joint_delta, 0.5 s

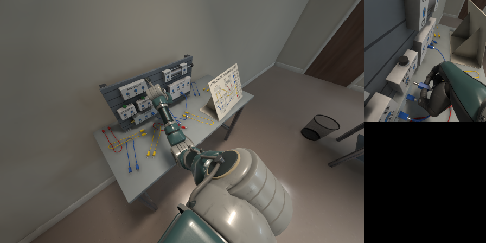R joints 33 15 18 82 -24 -85 82, 619 -471 918, 47 2 -88, -14 -99 -9, 3, tips 19 34 106, 18 59 108, 6 45 63, -10 44 55, -23 42 50. Torso joints 728. Base. Head -50 48. Camera 104 -65 1448, 43 -51 -74, -77 -64 0

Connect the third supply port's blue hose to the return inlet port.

R528504492455494510504497t501505497i500496498m500500500r500500500l500500500 B500500500 E501500
